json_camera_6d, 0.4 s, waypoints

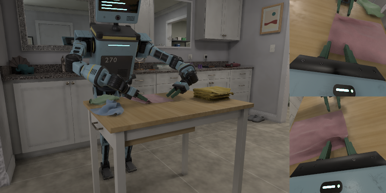R -9 13 1182, 76 44 48, 46 16 -87, 42. L 168 -6 1266, -74 60 -29, -46 -15 87, 42. Base. Camera 1017, -1 -98 -18
{"right": {"position": [-0.009, 0.013, 1.182], "rotation": [0.463, -0.882, 0.084, 0.463, 0.160, -0.872], "gripper": 0.042}, "left": {"position": [0.168, -0.006, 1.266], "rotation": [-0.480, -0.784, -0.394, -0.464, -0.154, 0.872], "gripper": 0.042}, "base": [0.000, 0.000, 0.000]}

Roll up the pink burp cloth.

{"right": {"position": [-0.009, 0.026, 1.184], "rotation": [0.455, -0.887, 0.084, 0.462, 0.154, -0.873], "gripper": 0.042}, "left": {"position": [0.168, 0.008, 1.269], "rotation": [-0.483, -0.781, -0.396, -0.465, -0.155, 0.872], "gripper": 0.042}, "base": [0.000, 0.000, 0.001]}
